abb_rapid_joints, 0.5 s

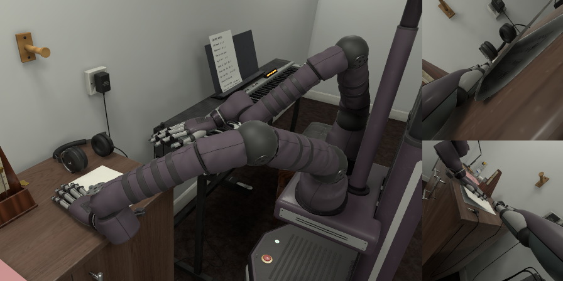R joints -88 52 -39 111 -12 -14 26, 490 295 804, 29 21 -93, 61 71 36, 32, tips 61 118 83, 27 159 110, 4 171 116, -18 161 111, -41 133 100. L joints 65 38 22 68 51 44 -108, 593 641 710, 47 -6 -88, -85 23 -47, 31, tips 60 -119 83, 27 -160 109, 4 -170 116, -18 -161 111, -41 -136 96. Torso joints 308. Camera -56 1100 1409, 43 -76 -49, -86 -51 5
T_ROB_R: MoveAbsJ [-87.5,51.7,-39.0,110.8,-11.8,-14.4,26.4], vmax, fine, tool0;
T_ROB_R: g_MoveTo 31.6;
T_ROB_R: Set_thumb [61.0,118.3,83.0];
T_ROB_R: Set_index [27.1,159.1,110.0];
T_ROB_R: Set_middle [3.9,170.7,115.7];
T_ROB_R: Set_ring [-18.0,161.1,110.9];
T_ROB_R: Set_little [-40.8,133.4,99.9];
T_ROB_L: MoveAbsJ [64.7,38.3,22.3,68.2,51.1,44.1,-108.2], vmax, fine, tool0;
T_ROB_L: g_MoveTo 31.4;
T_ROB_L: Set_thumb [59.9,-118.6,82.9];
T_ROB_L: Set_index [26.9,-159.8,109.1];
T_ROB_L: Set_middle [3.8,-170.3,115.8];
T_ROB_L: Set_ring [-17.9,-161.0,111.0];
T_ROB_L: Set_little [-41.3,-135.9,95.6];
Set_torso [308.4];

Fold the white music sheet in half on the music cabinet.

T_ROB_R: MoveAbsJ [-87.6,51.6,-39.1,110.8,-11.8,-14.4,26.4], vmax, fine, tool0;
T_ROB_R: g_MoveTo 31.4;
T_ROB_R: Set_thumb [60.8,117.8,83.5];
T_ROB_R: Set_index [26.9,158.5,110.4];
T_ROB_R: Set_middle [3.9,171.1,115.4];
T_ROB_R: Set_ring [-17.9,160.7,111.2];
T_ROB_R: Set_little [-41.1,136.2,96.3];
T_ROB_L: MoveAbsJ [64.6,36.0,22.1,69.2,50.8,44.3,-107.1], vmax, fine, tool0;
T_ROB_L: g_MoveTo 31.6;
T_ROB_L: Set_thumb [62.3,-117.4,82.8];
T_ROB_L: Set_index [26.9,-157.8,112.0];
T_ROB_L: Set_ring [-17.9,-160.7,111.2];
T_ROB_L: Set_little [-41.1,-136.2,96.2];
